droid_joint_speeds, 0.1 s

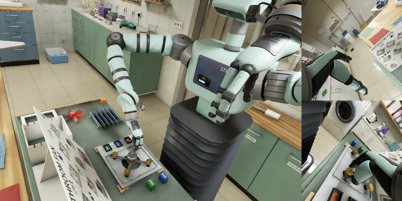R joints 79 58 -109 115 69 -18 14, 362 -107 902, 0 0 -100, 23 97 0, 15, tips 14 20 104, 14 59 106, 6 36 58. L joints 106 74 -62 90 123 -110 76, 511 267 1368, 0 0 -100, -100 0 0, 81, tips 13 10 103, 18 -89 104, 3 -90 105. Torso joints 337. Base. Camera 797 367 1512, -62 -60 -51, -75 65 14

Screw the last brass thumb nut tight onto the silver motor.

[0.43, -0.23, -0.53, -0.23, 2.57, 0.38, -2.91, 0.81, 0.000, 0.000, 0.000, 0.000, 0.000, 0.000, 0.000, -0.002, 0.012, -0.02, 0.00, 0.00, 0.02, -0.02, 0.02, 0.01, 0.00, 0.000, 0.000, 0.000, 0.000, 0.000, 0.000, 0.000, 0.000, 0.000, 0.008, 0.000, 0.000, 0.00]
